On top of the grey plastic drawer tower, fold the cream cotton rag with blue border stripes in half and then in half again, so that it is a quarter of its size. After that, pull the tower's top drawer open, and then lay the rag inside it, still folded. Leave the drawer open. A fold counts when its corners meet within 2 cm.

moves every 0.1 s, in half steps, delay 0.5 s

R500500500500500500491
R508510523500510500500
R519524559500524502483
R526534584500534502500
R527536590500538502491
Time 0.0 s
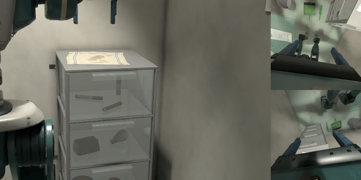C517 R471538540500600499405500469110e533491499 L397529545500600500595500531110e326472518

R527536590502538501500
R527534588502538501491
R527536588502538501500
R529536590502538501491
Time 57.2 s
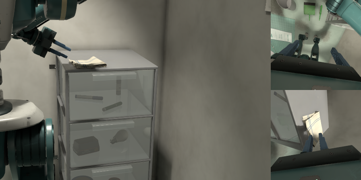C517 R438575605579549536544413522021e456511565 L397529545500600500595500531110e326472518

R509490504485500531503
R511492503487500528500
R511492503487498528503
R511490503485498531500
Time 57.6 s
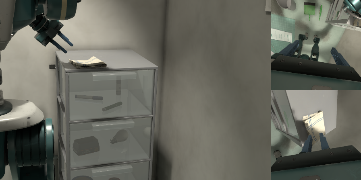C517 R439571606566569530562428531026e468505564 L397529545501600500595499531110e326472518

R509490504487500528500
R507494502492500518500
hold
hold
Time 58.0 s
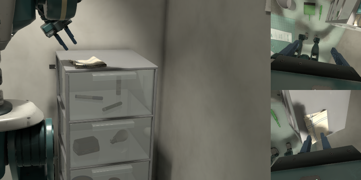C517 R441569606548585522575447539032e479503562 L397529545501600500595499531110e326472518

hold
R495520512493502512500
R487536524488504528500
R485544531486506535500
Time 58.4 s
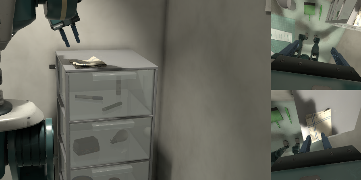C517 R443568607531594514583466543035e488503559 L397529545501600500595499531110e326472518

R485542531486504535497
R484542527488504532500
R487542524488504528500
R493538514494502518500
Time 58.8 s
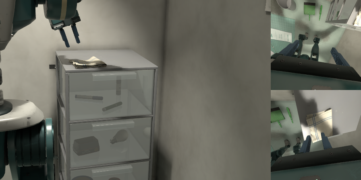C517 R442569608528595512585470544035e488504559 L397529545501600500595499531110e326472518

R496532507
R498528500500500502500
R500526500
R504516501
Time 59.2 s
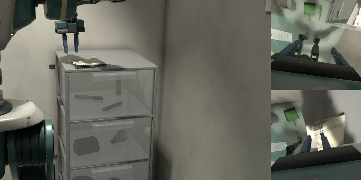C517 R439578614503600501591497542032e487510559 L397529545500600500595499531110e326472518

R507504504500500500493
R509500504
R509502504500500500488
R509500504
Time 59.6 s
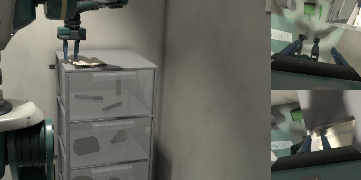C517 R438586616495600498591505541032e486515559 L397529545500600500595499531110e326472518

R509500502500500500492
R507500502
R507500504
hold
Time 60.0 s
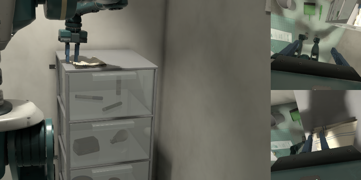C517 R439588616495600498591506541025e486516559 L397529545500600500595499531110e326472518

hold
R500500500500500500495
hold
R500502500
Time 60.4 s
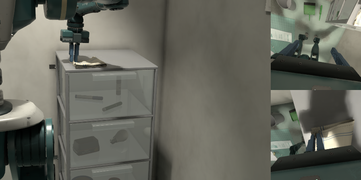C517 R441588617495600498591506541007e486516559 L397529545500600500595500531110e326472518

hold
R500500500501500498500
R500488500505500488500
R500474502509502479500
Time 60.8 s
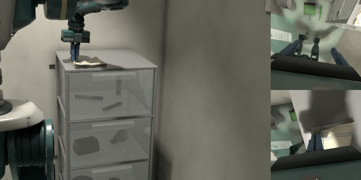C517 R441588618495600498591506541002e486516559 L397529545500600500595500531110e326472518

R499470504512502472500
R501472504513500470500e476472512
R501476504514500467500e474474511
R503478505514500467500e473480509
R503480505512500468500e471482507
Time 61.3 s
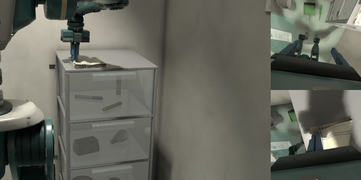C517 R441587618498600499591502541002e486515559 L397529545500600500595500531110e326472518

R503480505511500470500
R500488502508500482500
hold
R502500500
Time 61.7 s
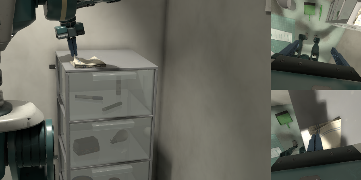C517 R442581618520598509589478540002e482509561 L397529545500600500595500531110e326472518

hold
R500500500501500498500
R500504500505500486500
R500508500510500475500
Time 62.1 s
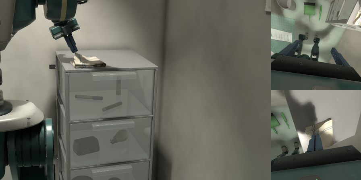C517 R442577619538591517583458537002e476507563 L397529545501600500595499531110e326472518

R499510502512500468500
R499510502514500465500
R500510500514500467500
R500512500514500467500
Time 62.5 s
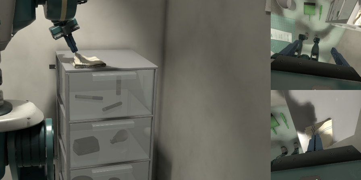C517 R442577619539590518583457537002e476507563 L397529545500600500595500531110e326472518

R498512500514500467500
R498514500514500467500
R498520499515500469500
R498522499512500472514
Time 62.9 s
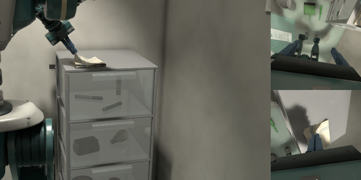C517 R442579620557578525571438532002e467508564 L397529545500600500595500531110e326472518

R500512498506500484510
R502498501502500493506
R503492503
R500494500
